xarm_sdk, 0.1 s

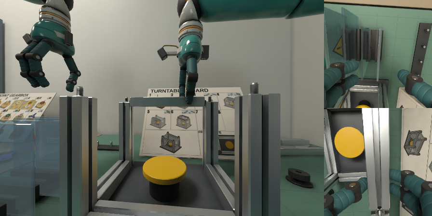R 475 -31 196, 2 4 -100, 100 1 2, 23, tips 0 -20 145, 12 20 146, -12 20 146. L 448 314 236, 0 0 -100, 100 1 0, 56, tips 0 37 145, 12 -35 146, -12 -36 147. Base. Head 6 0. Camera 190 9 172, 100 10 0, 10 -100 0
right.set_servo_cartesian([474.8, -30.9, 196.0, 179.1, -2.0, 90.8])
right.set_gripper_position(156)
right.move_thumb(0.0, -20.0, 144.5)
right.move_index(11.5, 20.4, 146.4)
right.move_middle(-11.5, 20.0, 146.5)
left.set_servo_cartesian([448.0, 314.3, 235.9, 179.8, 0.0, 90.4])
left.set_gripper_position(375)
left.move_thumb(0.0, 37.2, 145.4)
left.move_index(11.5, -35.4, 146.4)
left.move_middle(-11.5, -35.6, 146.5)
base.move(0.0, 0.0, 0.0)
head.move(5.6, 0.1)

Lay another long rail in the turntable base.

right.set_servo_cartesian([474.3, -30.9, 191.9, 179.1, -2.1, 90.8])
right.set_gripper_position(57)
right.move_thumb(0.0, 10.5, 128.4)
right.move_index(11.5, -6.0, 135.0)
right.move_middle(-11.5, -7.3, 134.6)
left.set_servo_cartesian([447.9, 314.5, 235.8, 179.8, 0.1, 90.4])
left.move_thumb(0.0, 37.3, 145.4)
left.move_index(11.5, -35.1, 146.4)
left.move_middle(-11.5, -35.0, 146.6)
base.move(0.1, 0.0, 0.0)
